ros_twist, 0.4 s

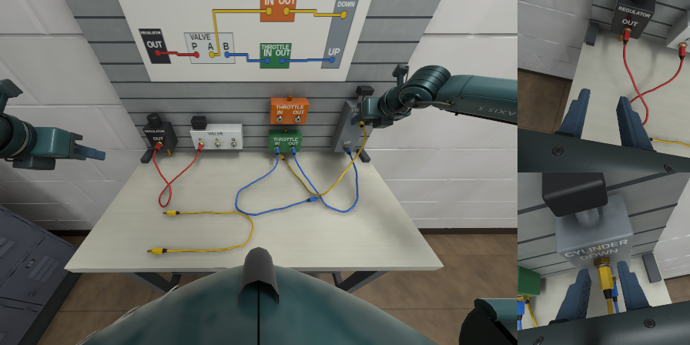R 618 -328 184, 70 -1 -72, 0 -100 1, 34. L 425 395 201, 63 2 -78, 1 -100 -1, 34. Base. Head 0 45. Camera 111 0 455, 71 0 -70, 0 -100 0

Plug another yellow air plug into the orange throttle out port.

right_twist: {linear: {x: -0.076, y: 0.034, z: 0.046}, angular: {x: 0.00, y: 0.00, z: -0.04}}
right_gripper: {position: 0.034}
left_twist: {linear: {x: 0.000, y: 0.000, z: 0.000}, angular: {x: 0.00, y: 0.00, z: 0.00}}
left_gripper: {position: 0.034}
cmd_vel: {linear: {x: 0.000, y: 0.000}, angular: {z: 0.000}}
head: {pan: 0.00, tilt: 0.00}
